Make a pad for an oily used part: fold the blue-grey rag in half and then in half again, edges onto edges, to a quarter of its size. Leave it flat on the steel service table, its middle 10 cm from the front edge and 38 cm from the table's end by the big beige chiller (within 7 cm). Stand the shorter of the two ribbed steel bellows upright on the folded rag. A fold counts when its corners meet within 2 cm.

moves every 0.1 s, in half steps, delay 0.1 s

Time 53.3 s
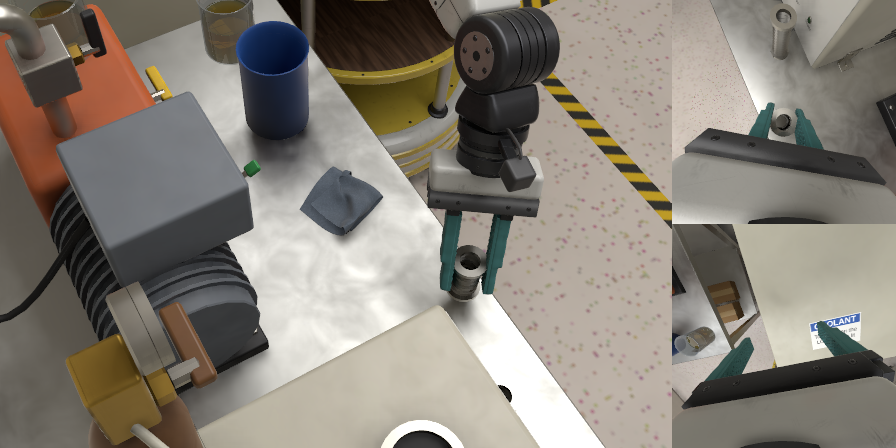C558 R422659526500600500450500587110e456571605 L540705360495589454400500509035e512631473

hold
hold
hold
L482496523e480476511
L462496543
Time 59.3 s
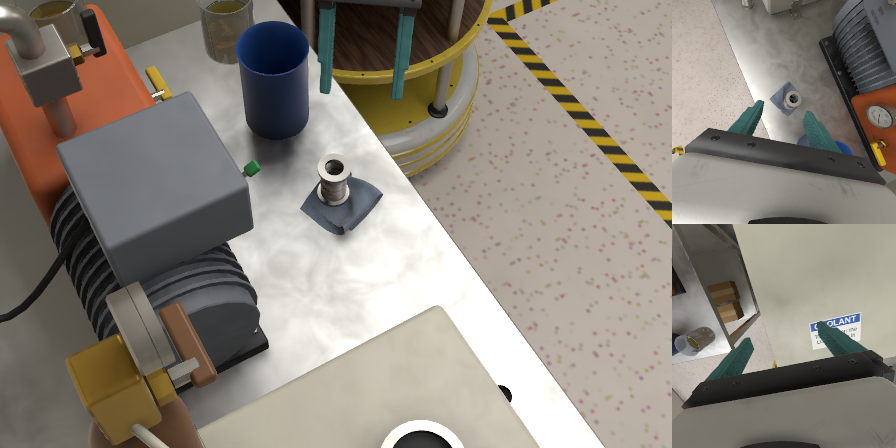C558 R422659526500600500450500587110e456571605 L511684407496589454400500509069e486586513

done
